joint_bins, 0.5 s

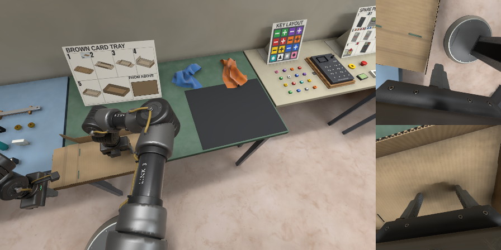R joints 83 15 -110 92 -69 -7 159, 500 -122 800, 0 0 -100, 13 -99 0, 80. L joints 92 11 -116 132 -68 -16 124, 337 113 853, 0 -3 -100, -99 -13 0, 0. Torso joints 742. Base. Camera 185 -362 1606, 47 -9 -88, -12 -99 4

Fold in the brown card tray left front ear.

124 127 127 123 131 126 124 185 111 128 119 115 129 114 117 0 128 128 128 128
